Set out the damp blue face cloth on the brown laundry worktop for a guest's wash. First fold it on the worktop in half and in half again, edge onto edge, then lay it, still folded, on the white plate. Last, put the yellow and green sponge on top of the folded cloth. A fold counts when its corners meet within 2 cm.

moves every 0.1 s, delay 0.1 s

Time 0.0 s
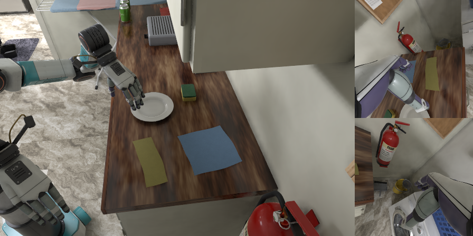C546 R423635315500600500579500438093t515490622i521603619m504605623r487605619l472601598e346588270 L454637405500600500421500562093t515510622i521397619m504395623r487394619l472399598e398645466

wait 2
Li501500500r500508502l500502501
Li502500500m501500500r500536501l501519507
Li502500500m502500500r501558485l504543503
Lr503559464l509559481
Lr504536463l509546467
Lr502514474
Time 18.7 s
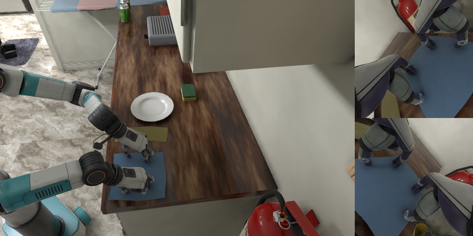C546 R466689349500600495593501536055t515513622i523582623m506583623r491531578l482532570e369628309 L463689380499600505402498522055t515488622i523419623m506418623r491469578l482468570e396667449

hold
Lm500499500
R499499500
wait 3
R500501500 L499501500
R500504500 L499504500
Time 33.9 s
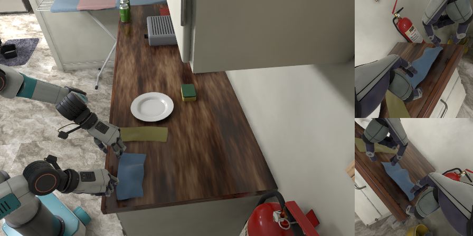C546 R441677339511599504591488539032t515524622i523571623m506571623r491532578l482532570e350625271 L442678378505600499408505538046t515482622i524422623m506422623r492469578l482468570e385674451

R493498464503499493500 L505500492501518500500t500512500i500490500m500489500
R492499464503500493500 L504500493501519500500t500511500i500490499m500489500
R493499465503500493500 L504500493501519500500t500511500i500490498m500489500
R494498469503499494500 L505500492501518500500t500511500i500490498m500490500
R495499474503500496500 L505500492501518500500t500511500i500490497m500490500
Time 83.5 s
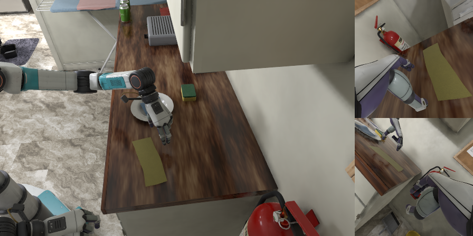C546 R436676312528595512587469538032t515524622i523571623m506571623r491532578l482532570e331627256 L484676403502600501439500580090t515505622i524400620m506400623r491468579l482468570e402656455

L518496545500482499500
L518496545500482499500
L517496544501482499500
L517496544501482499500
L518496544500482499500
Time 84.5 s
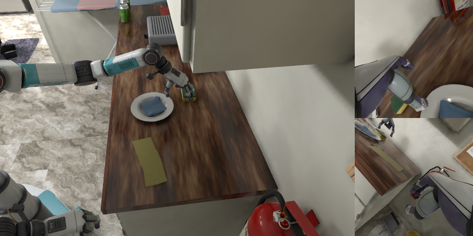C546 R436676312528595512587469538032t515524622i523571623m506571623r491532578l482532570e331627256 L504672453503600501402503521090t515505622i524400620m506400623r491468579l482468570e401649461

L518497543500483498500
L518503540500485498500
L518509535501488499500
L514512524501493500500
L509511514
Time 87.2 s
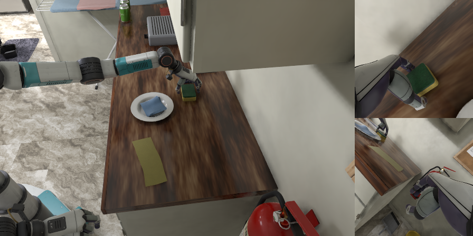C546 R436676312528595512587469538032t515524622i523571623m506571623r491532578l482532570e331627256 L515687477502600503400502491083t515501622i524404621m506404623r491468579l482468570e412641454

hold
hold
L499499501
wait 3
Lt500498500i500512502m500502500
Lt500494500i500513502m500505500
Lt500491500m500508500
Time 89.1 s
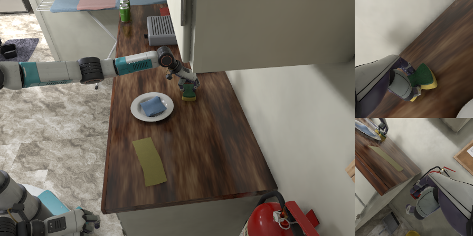C546 R436676312528595512587469538032t515524622i523571623m506571623r491532578l482532570e331627256 L515686477502600503400502491029t516472620i523430622m507426621r492470572l484469563e412641455

Lt500498500i500506500r500501496
Lt500497500i500505500m500502500r500501496l500499499
Li500506499r500500497l500499501
Lt501496499r500499500l500499504
Lt501496499i500505499r500499502l500500505
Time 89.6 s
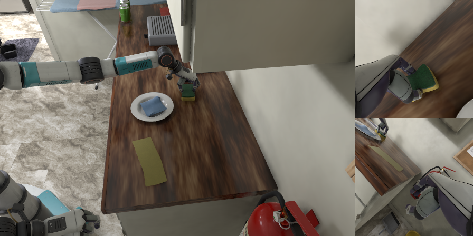C546 R436676312528595512587469538032t515524622i523571623m506571623r491532578l482532570e331627256 L515686477502600503400502491040t514482622i524430623m507424623r492472567l483469559e412641455

L500495500r499499504l500500506
L500488500i499504500m499502500r499499504l500500505
L498478499500499500500t501494500r500499503l500499505
L494470498r500499502
L484470492500497500500r500500501l500499503e485507514
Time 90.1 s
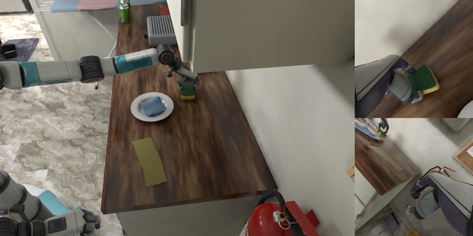C546 R436677312528595513587469538032t515524622i523571623m506571623r491532578l482532570e331627256 L515681477502600503400502490044t514485622i524429624m506424623r492470574l483469565e411640456

L473477484499494500500t501493499m500502500r500500501e475520516
L466488478499492501500e471527513
L462495477500491501500l500500502
L460499478500491501500
L459499479499490502500
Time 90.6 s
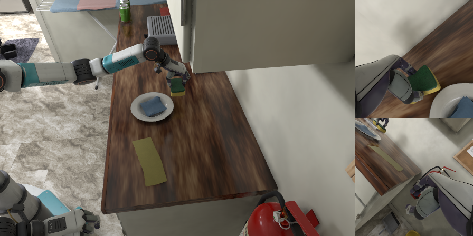C546 R436676312528595512587469538032t515524622i523571623m506571623r491532578l482532570e331627256 L500671468502600503402502479045t514486623i524429624m506423623r492469576l482468568e398650463

L459499479499490502500
L459500478500491501500
L463504479500492501500
L468509482499493502500
L479513488499495502500r499500500
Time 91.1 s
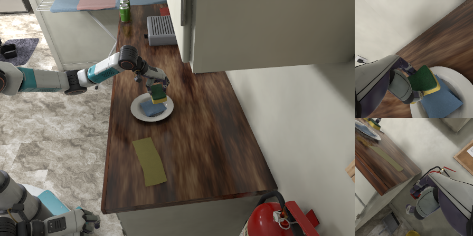C546 R436676312528595512587469538032t515524622i523571623m506571623r491532578l482532570e331627256 L478671457501600503407502462045t514486623i524429624m506423623r492469576l482468569e385663463

L491515494
L497512498500499501500
hold
hold
L500503500
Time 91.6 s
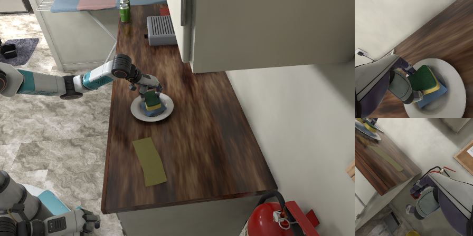C546 R436676312528595512587469538032t515524622i523571623m506571623r491532578l482532570e331627256 L473677453499600502410500457045t514486623i524429624m506423623r491469576l482468569e381668461

L500506500
L500509500
L500510500500501500500
L500508500
L499505500
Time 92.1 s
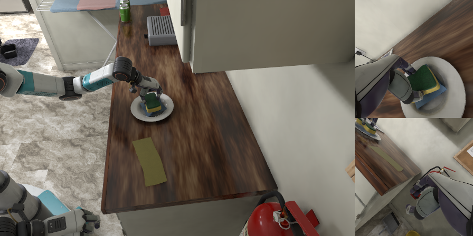C546 R436676312528595512587469538032t515524622i523571623m506571623r491532578l482532570e331627256 L473680453499600502409500458045t514486623i524429624m506423623r491469576l482468569e379669460

L499503500
hold
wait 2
Lt501495500i500502500m500501500
Lt501504500i500491500m500492500r500500501l501499501
Lt500513500i500479499m500483500l501499502
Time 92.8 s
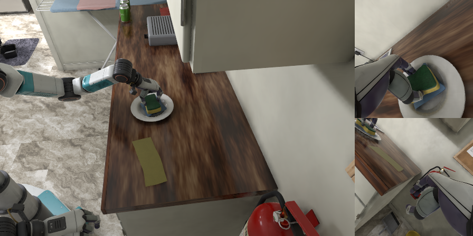C546 R436676312528595512587469538032t515524622i523571623m506571623r491532578l482532570e331627256 L473682453499600502409500458046t514486623i524428624m506423623r491469576l482468569e379670460

Lt500514499i499478497m500482499
Lt500511499i499484497
Lt500505499i500493498
Lt500501500i500499500
hold
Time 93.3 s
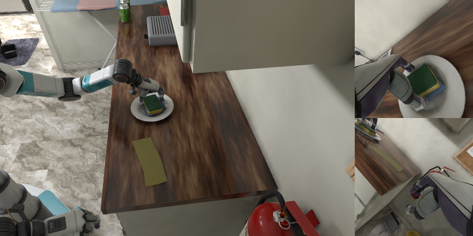C546 R436676312528595512587469538032t515524622i523571623m506571623r491532578l482532570e331627256 L473682453499600502409500458085t515502622i524403621m506403623r491469578l482468570e379670460

hold
hold
hold
L500493500
L500485500
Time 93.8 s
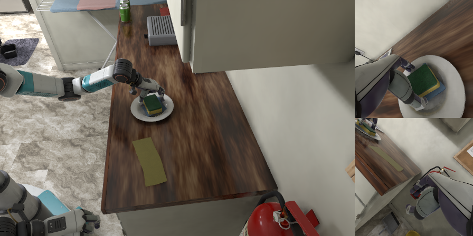C546 R436676312528595512587469538032t515524622i523571623m506571623r491532578l482532570e331627256 L473681453499600502409500458084t515502622i524404621m506403623r491469578l482468570e379670460

L499477500e508490506
L498470499
L492463496500501500500
L483461491499503499500
L472467485499506498500
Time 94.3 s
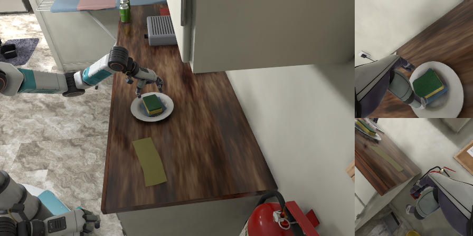C546 R436676312528595512587469538032t515524622i523571623m506571623r491532578l482532570e331627256 L470666452500600502409500459084t515502622i524404621m506403623r491469578l482468570e383665462

L464475481500508498500e489502504
L462480480500509499500e483496513
L463482480500509499500e480488521
L468485483499507499500e482484522
L474488486499506499500e485485518
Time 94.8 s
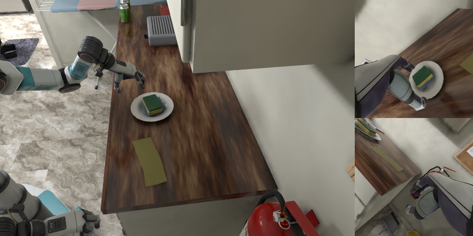C546 R436676312528595512587469538032t515524622i523571623m506571623r491532578l482532570e331627256 L450652441505600501403505474084t515502622i524404621m506403623r491469578l482468570e375661470

L481492490500504500500e490489512
L488495493500503500500e494492507
L494497497e497496504
hold
hold
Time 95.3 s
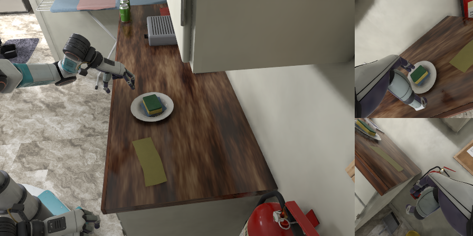C546 R436676312528595512587469538032t515524622i523571623m506571623r491532578l482532570e331628256 L444650438505600501402506479084t515502622i524404621m506403623r491469578l482468570e371658474

hold
hold
hold
hold
hold
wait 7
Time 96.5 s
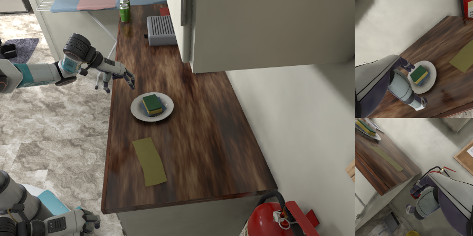C546 R436676312528595512587469538032t515524622i523571623m506571623r491532578l482532570e331628256 L444650438505600501402505479084t515502622i524404621m506403623r491469578l482468570e371657474

hold
hold
hold
hold
hold
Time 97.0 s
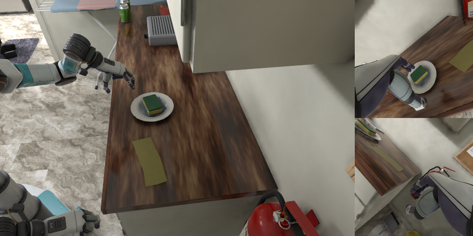C546 R436676312528595512587469538032t515524622i523571623m506571623r491532578l482532570e331628256 L444650438505600501402505479084t515502622i524404621m506403623r491469578l482468570e371657474

done
